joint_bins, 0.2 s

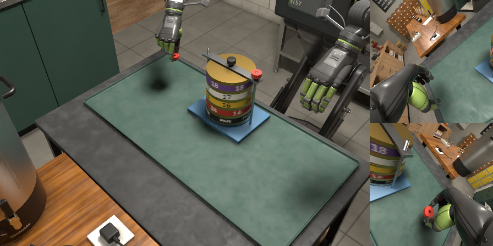R joints 111 57 -116 103 86 -45 21, 533 -234 144, 0 0 -100, 89 46 0, 14, tips 15 26 124, 15 64 125, 7 45 63, -10 42 56, -22 42 51. L joints 79 57 -48 103 68 -92 33, 521 298 263, 0 0 -100, -100 6 0, 53, tips 15 -13 124, 21 -81 125, 4 -80 125, -13 -80 122, -27 -83 110. Torso joints 407. Camera 1241 614 899, -47 -54 -70, -73 68 -3

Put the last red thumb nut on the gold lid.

138 121 140 123 155 112 103 0 128 128 128 128 128 128 128 128 128 128 128 128 128 128 128 128 128 128 128 128 128 128 140 128 128 128 128 128 128 128 128 128 128 128 128 128 128 128 128
